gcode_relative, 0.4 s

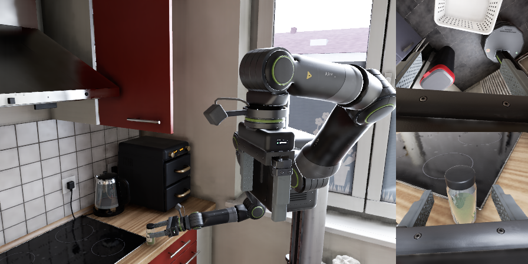R 494 -327 977, 93 -26 -25, -26 -96 0, 81. L 396 564 1509, 0 0 -100, 0 -100 0, 110. Camera 617 997 1713, -24 -95 -19, -97 25 0

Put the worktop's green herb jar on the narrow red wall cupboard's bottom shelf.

T1 G91 G1 X20.7 Y-5.0 Z-5.5 A0.0 B0.0 C0.0 S64.2
T2 G91 G1 X-0.4 Y0.3 Z0.1
